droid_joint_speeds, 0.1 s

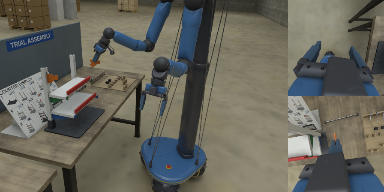R joints -14 15 100 -20 -93 39, 597 -165 1064, 43 -25 -87, -50 -86 0, 2. L joints 45 0 112 0 -92 6, 378 513 1007, 24 25 -94, 77 -64 3, 94. Torso joints 832. Base. Camera 683 1439 1537, -25 -87 -42, -97 25 4

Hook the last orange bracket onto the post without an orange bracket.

[-0.30, 0.48, -0.47, -0.11, -0.11, 0.25, 1.00, 0.00, 0.00, 0.00, 0.00, 0.00, 0.00, 0.00, 0.000, 0.000, 0.000, 0.00]
